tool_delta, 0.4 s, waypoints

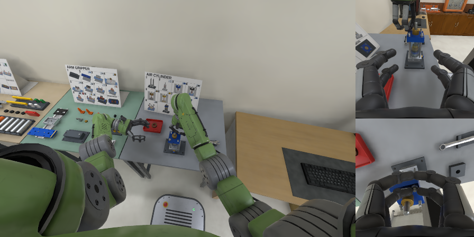R 17 678 395, 0 100 0, 92 0 -39, 0, tips 18 -7 130, 18 5 130, -18 11 131, -18 -12 131. L -192 669 387, 96 26 -14, -14 0 -99, 72, tips 18 44 147, 18 -44 147, -18 -43 147, -18 44 146. Base. Camera 828, 0 81 59, 100 0 0

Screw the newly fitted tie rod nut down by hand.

R497508500500501559500t500506497i500490494m500487493r500512494 L500500500500500500499t500500500i500500500m500500500r500500501 B500500500
